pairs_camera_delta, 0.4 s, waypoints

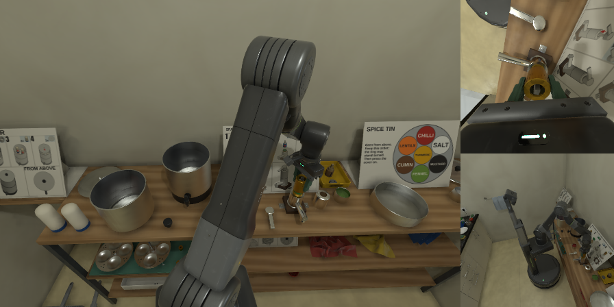R 269 114 809, 0 77 64, -45 -57 69, 46. Base. Camera 1531, 0 -76 -65

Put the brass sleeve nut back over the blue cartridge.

position x=+0 y=+15 z=+12 rotation rx=+0.1 ry=+0.1 rz=-0.1 grip=-10 | base forward=+0 left=+0 turn_left=+0.0
